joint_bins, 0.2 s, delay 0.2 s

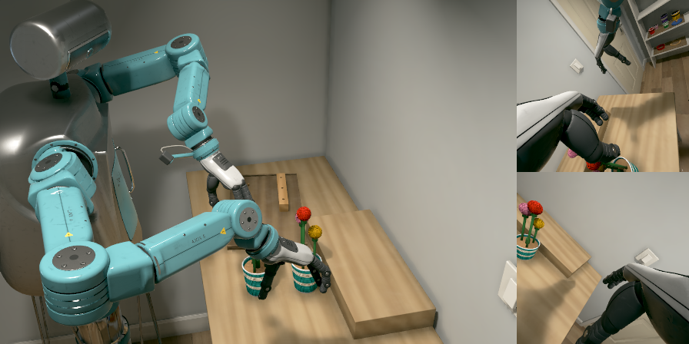R joints 112 87 -113 119 66 -56 40, 436 -402 1123, 0 0 -100, 100 0 0, 96, tips 15 -12 123, 21 106 124, 4 106 125. L joints 109 -3 -100 104 67 -61 76, 356 -158 1159, -1 -2 -100, -74 67 -1, 46, tips 15 -16 125, 24 -78 125, 7 -78 126. Torso joints 435. Base. Camera 213 -1170 1849, 18 85 -50, 97 -22 -3

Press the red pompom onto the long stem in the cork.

done
